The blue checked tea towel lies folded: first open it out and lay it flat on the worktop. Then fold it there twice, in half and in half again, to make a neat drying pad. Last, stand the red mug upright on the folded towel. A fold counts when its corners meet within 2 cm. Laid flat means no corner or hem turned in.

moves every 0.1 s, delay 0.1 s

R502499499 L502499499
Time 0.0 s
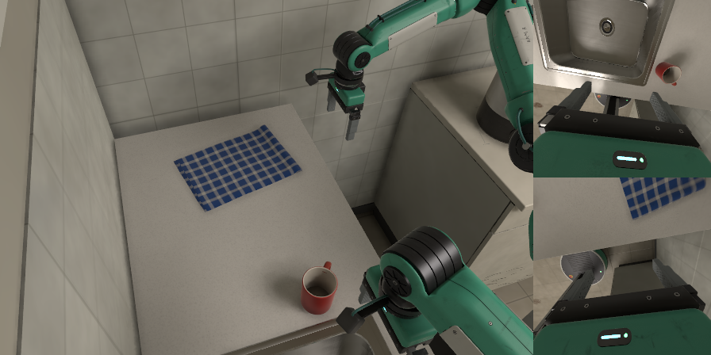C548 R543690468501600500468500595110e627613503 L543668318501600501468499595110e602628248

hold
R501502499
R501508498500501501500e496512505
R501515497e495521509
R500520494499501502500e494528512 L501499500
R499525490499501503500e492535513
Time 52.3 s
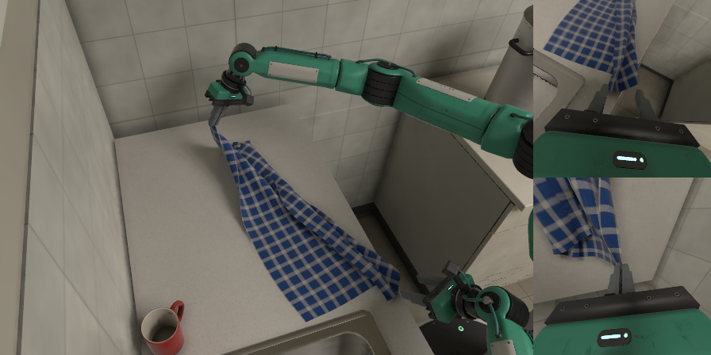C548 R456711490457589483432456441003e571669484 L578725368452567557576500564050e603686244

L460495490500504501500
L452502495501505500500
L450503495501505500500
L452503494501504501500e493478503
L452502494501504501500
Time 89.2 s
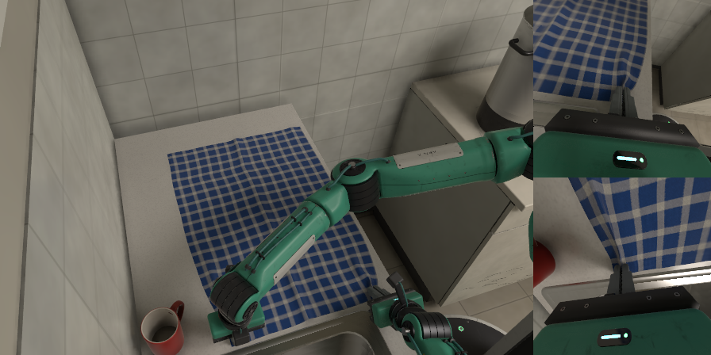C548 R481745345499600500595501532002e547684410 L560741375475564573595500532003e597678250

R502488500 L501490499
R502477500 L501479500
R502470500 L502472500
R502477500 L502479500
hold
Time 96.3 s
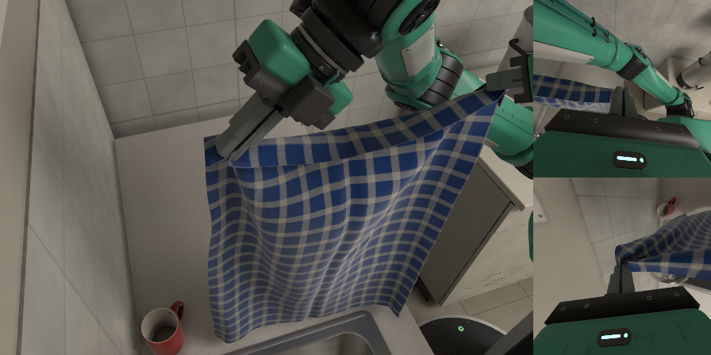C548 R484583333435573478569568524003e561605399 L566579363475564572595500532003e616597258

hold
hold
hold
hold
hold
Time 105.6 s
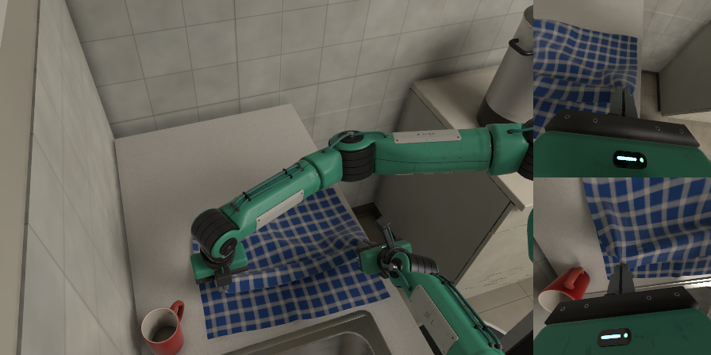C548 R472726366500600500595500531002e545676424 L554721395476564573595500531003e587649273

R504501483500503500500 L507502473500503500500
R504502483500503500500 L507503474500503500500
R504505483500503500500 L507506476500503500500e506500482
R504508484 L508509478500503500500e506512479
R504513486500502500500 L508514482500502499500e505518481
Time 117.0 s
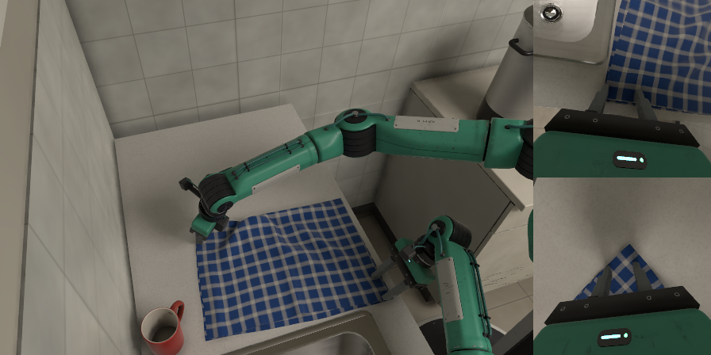C548 R455744415477597512544500590040e551680448 L565743376445582484470499596049e595706294

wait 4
L502500499
R501500499 L502501499
R497500498500498500500
R493499496500497500500 L501501499
R489499494500497500500
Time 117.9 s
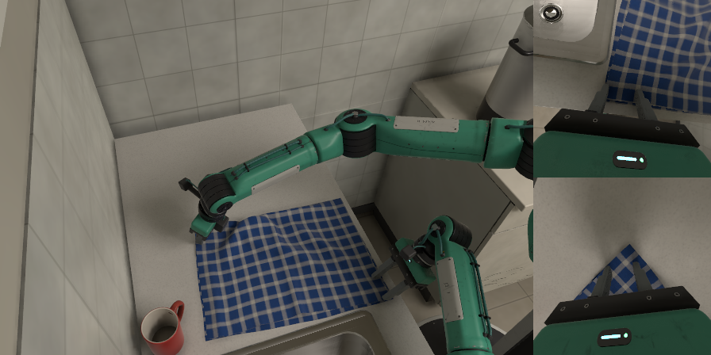C548 R453744414477597511543500590040e550680446 L565743376445582483470499596049e595706294

R487499492500497500500
R488499493500497500500
R490499494501497500500
R495499497
hold
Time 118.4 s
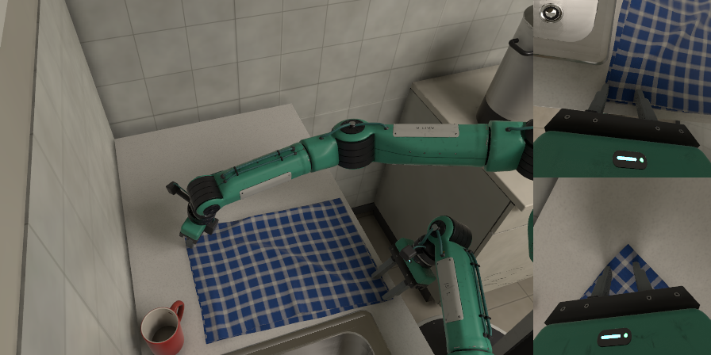C548 R448744411477597510538500592040e548679437 L565743376445582483470499596049e595706294

R501499501500500501500
hold
hold
hold
R502494500
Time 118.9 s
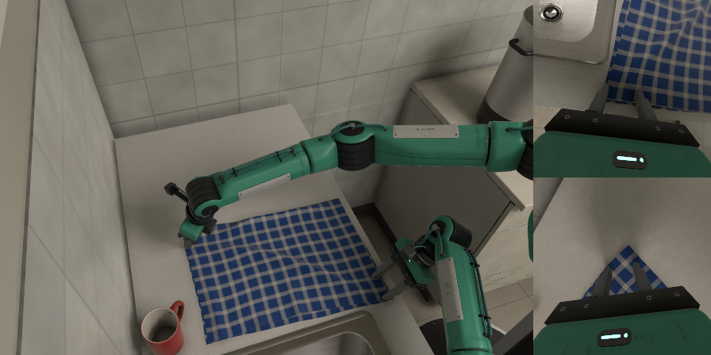C548 R447744411476597510538500593040e548679436 L565743376445582483470499596049e595706294

R504488500
R515477503501497502500
R529469506501494503503
R541470511501492504500e521490560
R547478512500491504500
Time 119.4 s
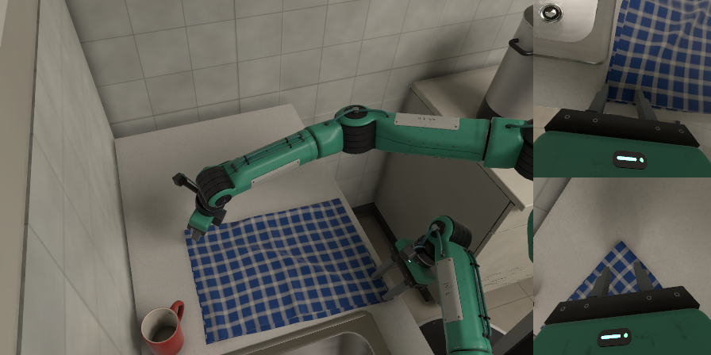C548 R457733414471595509531500595043e553676455 L565743376445582483470499596049e595706294

R551489513500490504500
R552496513500489504500
R553500513500489504500
R553500514500489505503
R552500514500489505500e538491541
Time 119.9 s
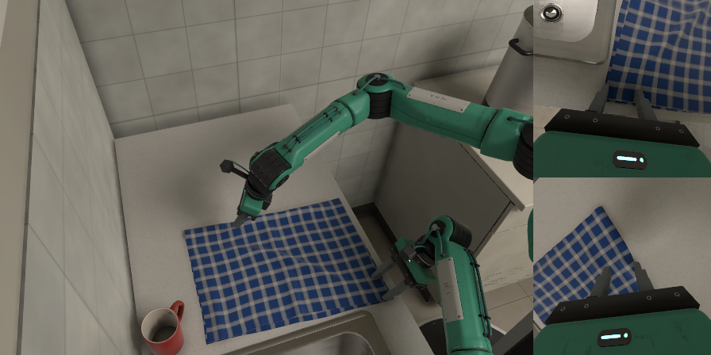C548 R480731421463593504515501599043e567674478 L565743376445582483470499595049e595706294

R553500514500489504503e539488538
R553500513499490504500e541488535
R553500514500489504500e543486533
R552499514500489505500
R553500514500489505500
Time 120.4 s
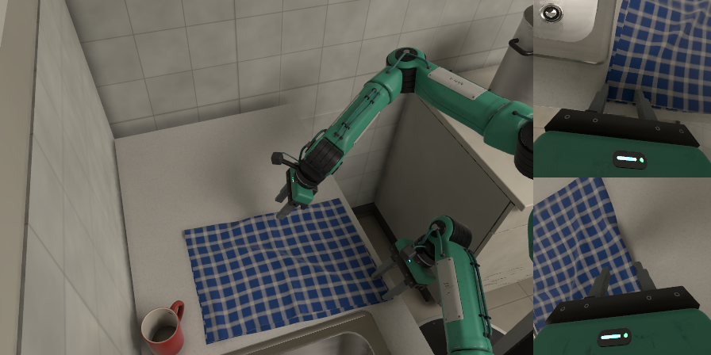C548 R506731428454589497495501600047e588668498 L565743376445582483470499595049e595706293

R553500514500489505500
R552500514500489505503
R549504513500490504500
R545509512499491504500
R537514510499493503500
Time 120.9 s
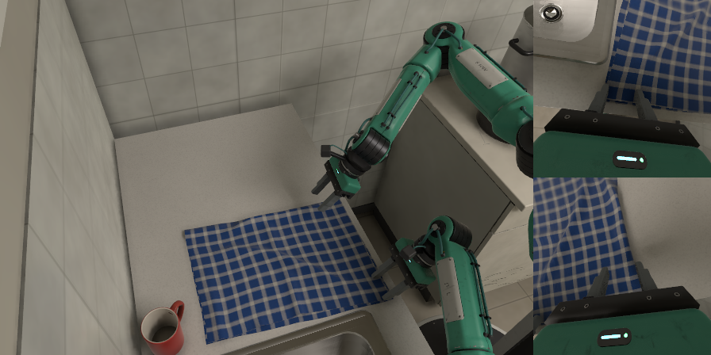C548 R532732436448584487477500597050e613657511 L565743376445582483470499595049e595706293

R530517508499495502500
R522516506500497502500
R517513504500498501500
R510507502500498501500
hold
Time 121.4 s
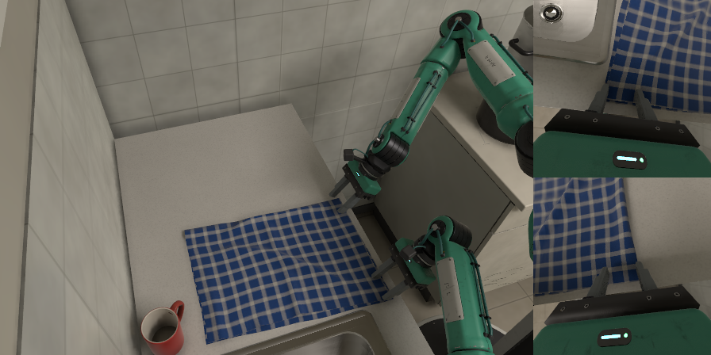C548 R545740440445582483469500595050e625650513 L565743376445582483470499596049e595706293

R501500499500500500500
hold
hold
R501501499
R501503499
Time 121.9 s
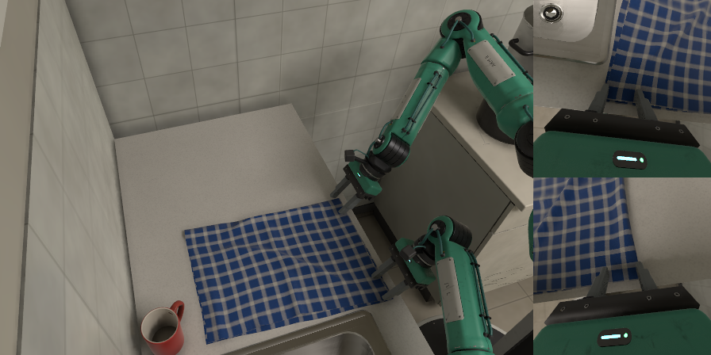C548 R545740440445582483469500595050e624650513 L565743376445582483470499596049e595706293

R500505498
R500504499
R501503499
R502502500
R501502500
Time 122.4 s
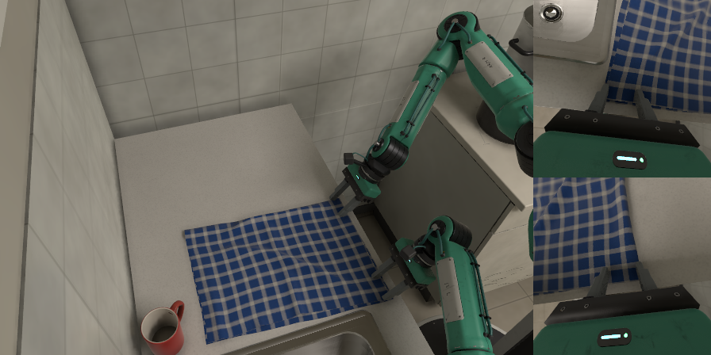C548 R545743439445582483469500595050e623651513 L565743376445582483470499596049e595706293

R501503500
R501499499 L501499499500500500500
hold
hold
hold
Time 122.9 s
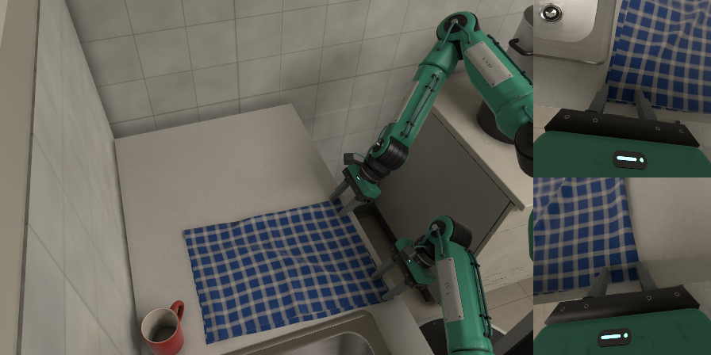C548 R545743439445582482469500595050e623651513 L565742376445582483470499596049e595706293

R502499500
hold
R501500500 L501501500
R501502500 L501502500
R502502498500500500490 L501503501500500500490
R502502496 L500503503
R502502495500500500490 L499503504499500499490
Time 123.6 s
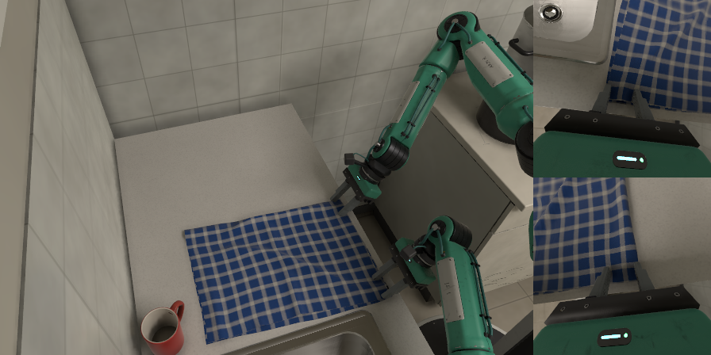C548 R545743439445582482469500595040e622651513 L565743377444581484470499595039e595706294

R502502494500500500490 L499503505499500499490
R503502494500500500490 L499502505500500499490
R503502493501500499490 L499503505500500500490
R503502493501500499490 L499503504500500500490
R503502493500500500490 L499502505
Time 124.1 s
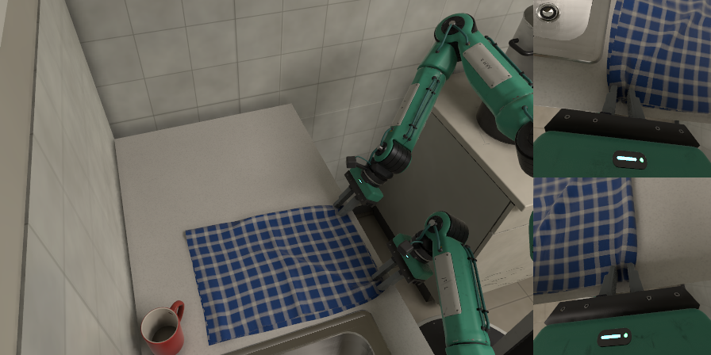C548 R546743436445582482469500595016e621652513 L564743380444581483470499595013e595706296

R503502494500500500492 L499502505500500499494
R503502494500500499494 L499503506500500499494
R502502494 L500502504
L500502502
R501499498 L500499500
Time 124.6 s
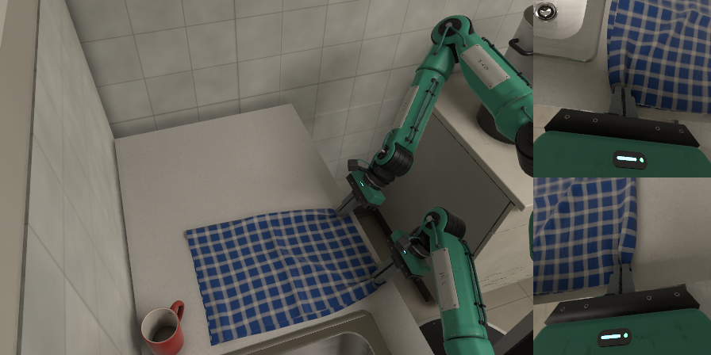C548 R547743434445582483469500595003e619654512 L563743382445582483470500595004e595706299

R501494499 L500494500
R501485499 L500485500
R501476498 L500476499e494488502
R501477498 L501478499
R500488499 L501488499
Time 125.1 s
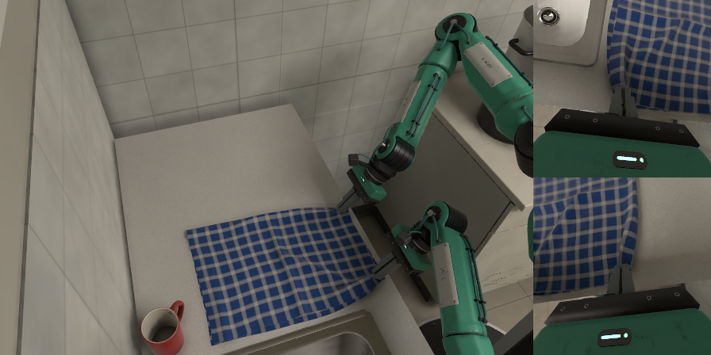C548 R547736433446582482469500595003e622652513 L563736382445582483470500595004e594703299

hold
hold
hold
R502499499
hold
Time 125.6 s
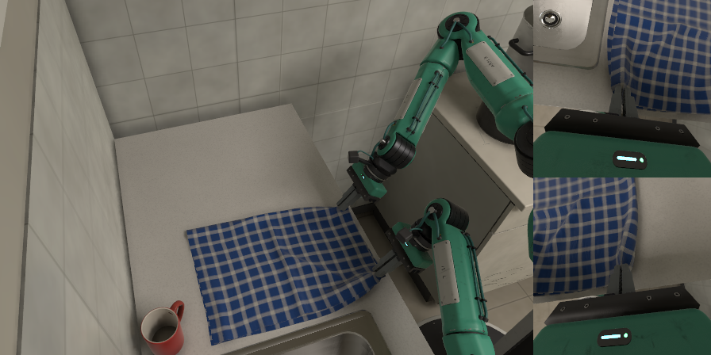C548 R546735433446582482469500595003e623651513 L563735382445582483470500595004e593702300

hold
L502500500
hold
L502499499
hold
R501500500
R501506503
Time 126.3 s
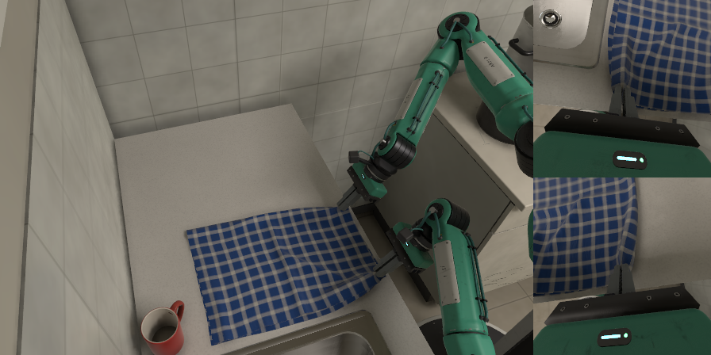C548 R546735433446582482469500595003e623651513 L563735382445582483470500595004e593702300

R501513506
R501517507
R500516506500500500512
R500510506
R499502507500500501515
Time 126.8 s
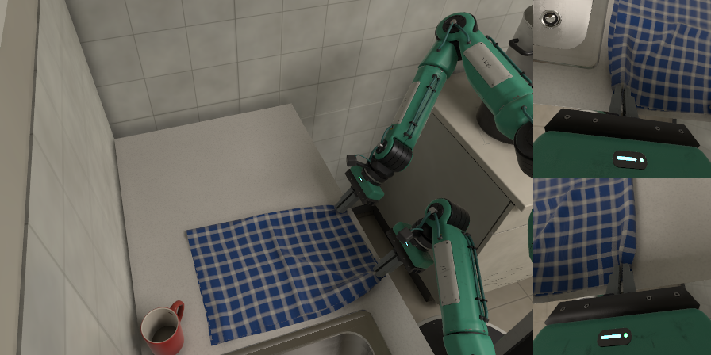C548 R546742437446582482469500595015e622652513 L563735382445582483470500595004e593702300

R499499508
R499499508500500500514
R499499507
R498499508501500500515
R498499508
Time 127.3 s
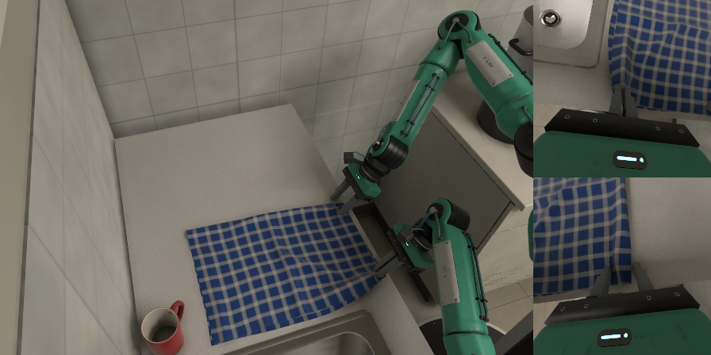C548 R545742440446582482469500595043e624650513 L563735382445582483470500595004e593702300

R499498507
R500498504
hold
hold
hold
hold
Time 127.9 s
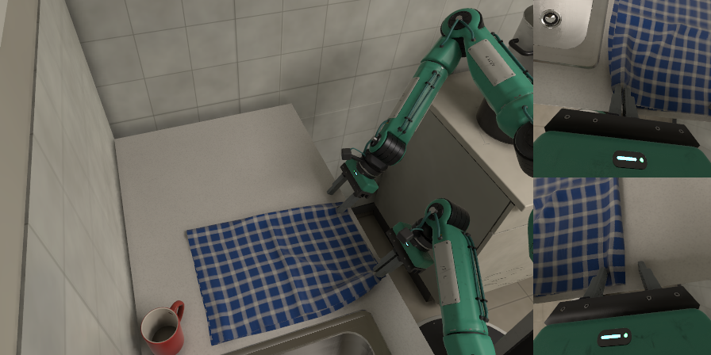C548 R544742443445582483469500595058e625649513 L563735382445582483470500595004e593702300

R503496497498500500504
R505494494497500499507
R507495490
R508499488
R506502491
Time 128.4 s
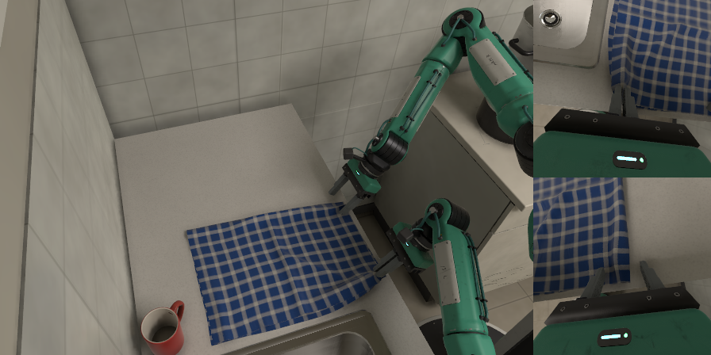C548 R546741440446582480469502595065e625649513 L563735382445582483470500595004e593702300

R503505497
R502506499
R501505499500500500489
R502502497
R503502495500500500478
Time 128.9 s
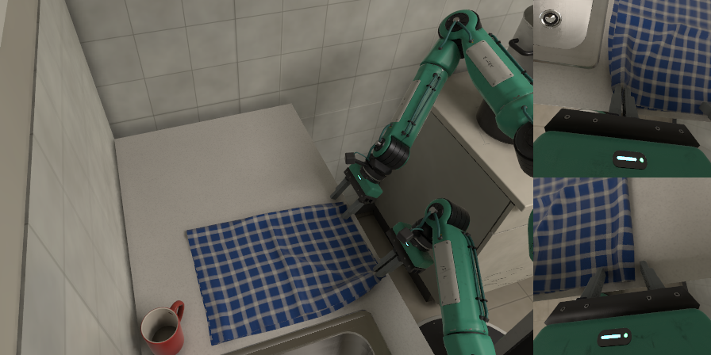C548 R546743439446582480469503595056e624650513 L563735382445582483470500595004e593702300

R503502494
R503502495501500500490
R503502494
R503502494501500500490
R504502493500500499490
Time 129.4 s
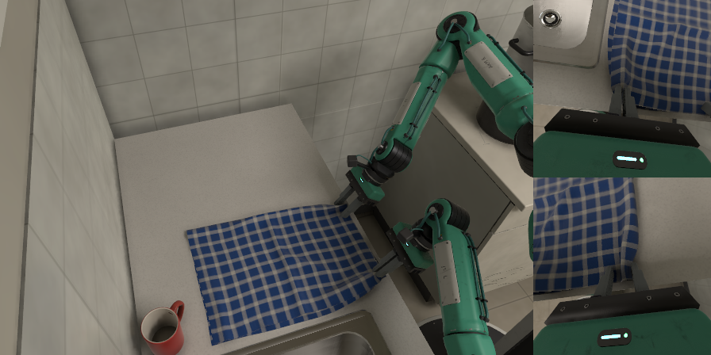C548 R547743436446581480469503595024e622651513 L563735382445582483470500595004e593702300

R503502493500501499490
R503502493501500500490
R503502493501500500493
R504502493500500499493
R504502493500500499500
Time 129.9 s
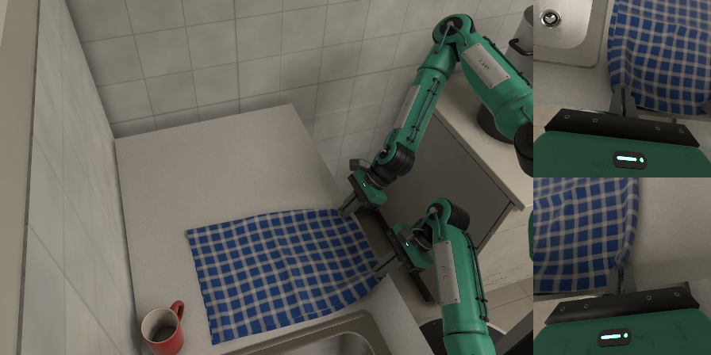C548 R548743433446582480469503595006e620653512 L563735382445582483470500595004e593702300

R503502495
hold
hold
hold
R500490501501500500500 L501492500
R497475502 L500484499e493483502
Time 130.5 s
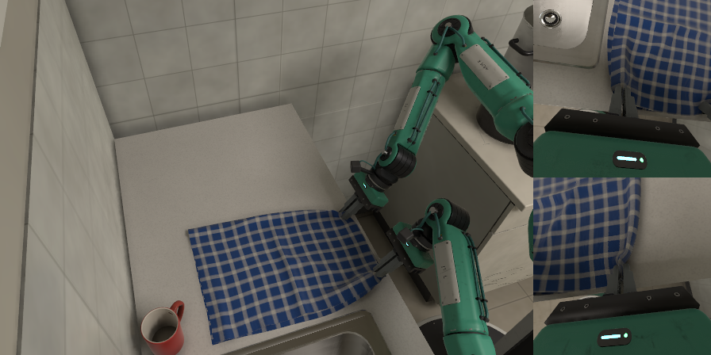C548 R549743432446582480469502595006e620653512 L563735382445582483470500595004e593702300

R494458504501500500495e518490503 L499473499e486466501
R493448505502500500500e521490503 L498464499e483453501
R492444504e519492502 L496457499e483443501
R490444503501500501500 L494452499499499500500e485435502
R490443501 L492448499e489429502
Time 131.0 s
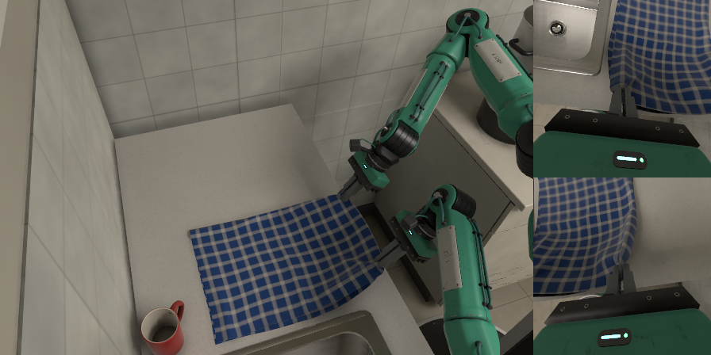C548 R545719434446582482469500595004e629648514 L561718382445582483470499596004e585677299

R490443501e505496500 L491446499500499499500e494425501
R490443501500499500500e499505500 L491445499e500424500
R490444500 L491445498e506425501
R489442500 L491444499500499500500e511428502
R490444501501500500500 L491445499e514438503
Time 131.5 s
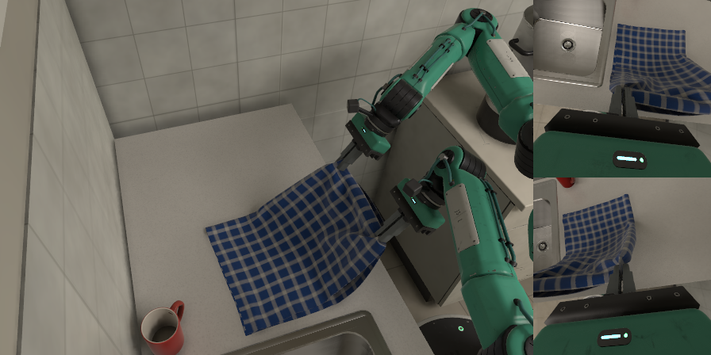C548 R539690434446582482468501595004e629650514 L556690382446582483470500595004e586638299

R490443500 L491444499500499499500e515448503
R490444500501500500500 L491444499500499499500e514459503
R490444500 L492445499e517460504
R491444500 L493446499500499500500e517464506
R496448501 L497449499e516469506
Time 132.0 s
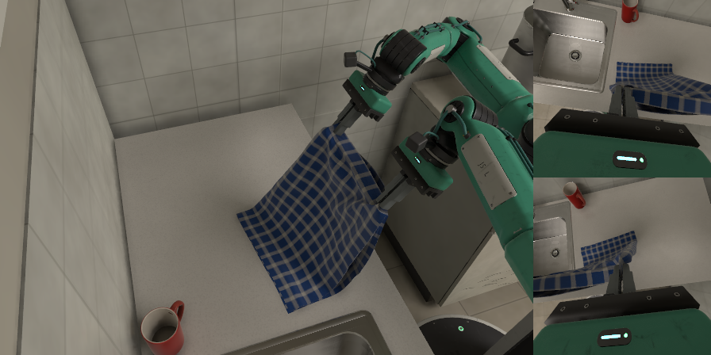C548 R533661435447583482468500595004e611656510 L551661382447583482468500595004e595614301

R499453501 L500454500e518468507
R502460501501500500500 L503460500e517473507
R504464501 L504464500500499500500e512482507
R505466501 L505467500e512484507
R505467501 L506468500e517478508
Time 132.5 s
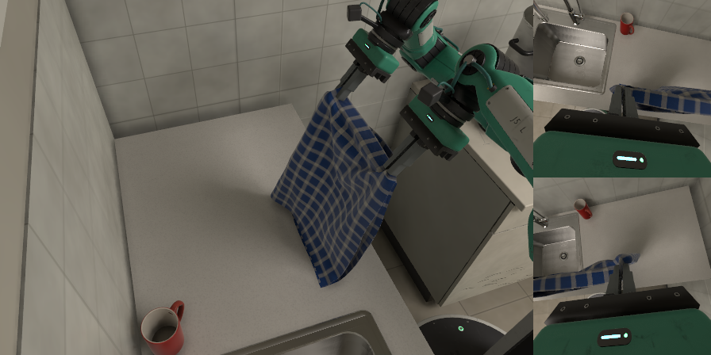C548 R533639436447583482468500595004e595656503 L551639383447583482468499595004e603601303

R505472501 L506473499e515481507
R505478500 L505479499e509489506
R504488500 L503489499
hold
hold
